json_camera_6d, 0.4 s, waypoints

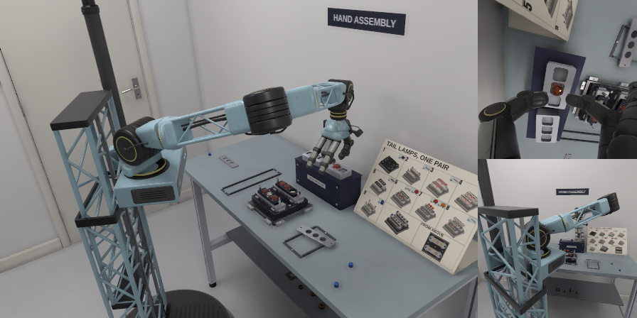R 379 5 1575, 8 89 44, -77 33 -54, 28, tips 0 -27 158, 30 124 157, 0 24 160, -30 125 156. Base. Camera 936, -10 -88 -46
{"arm": {"position": [0.379, 0.005, 1.575], "rotation": [0.631, 0.297, -0.717, -0.772, 0.333, -0.541], "gripper": 0.028, "thumb": [0.000, -0.027, 0.158], "index": [0.030, 0.124, 0.157], "middle": [0.000, 0.024, 0.160], "ring": [-0.030, 0.125, 0.156]}, "base": [0.000, 0.000, 0.000]}

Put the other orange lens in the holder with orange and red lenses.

{"arm": {"position": [0.381, 0.025, 1.585], "rotation": [0.643, 0.288, -0.709, -0.759, 0.356, -0.545], "gripper": 0.029, "thumb": [0.000, -0.028, 0.158], "index": [0.030, 0.124, 0.157], "middle": [0.000, 0.025, 0.160], "ring": [-0.030, 0.125, 0.157]}, "base": [0.000, 0.000, 0.000]}
